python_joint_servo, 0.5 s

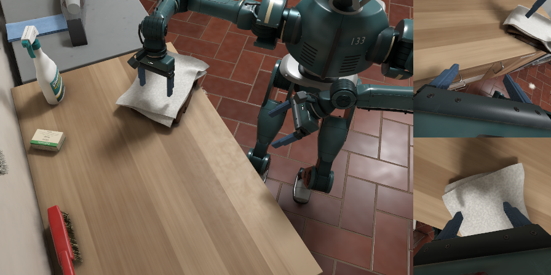R joints 83 95 -66 106 93 -98 -159, 359 -499 93, 14 -1 -99, -15 -99 -1, 92. L joints 111 23 -100 110 -85 38 -162, 423 -101 125, 21 -67 -71, -95 -31 0, 101. Torso joints 311. Camera 1099 -91 940, -57 -18 -80, -32 95 2
right.servo_j([1.448, 1.651, -1.155, 1.854, 1.623, -1.716, -2.781])
right.gripper.move(0.092)
left.servo_j([1.937, 0.405, -1.751, 1.911, -1.479, 0.671, -2.831])
left.gripper.move(0.101)
torso.move(0.311)

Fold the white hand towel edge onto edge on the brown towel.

right.servo_j([1.405, 1.673, -1.196, 1.875, 1.609, -1.633, -2.780])
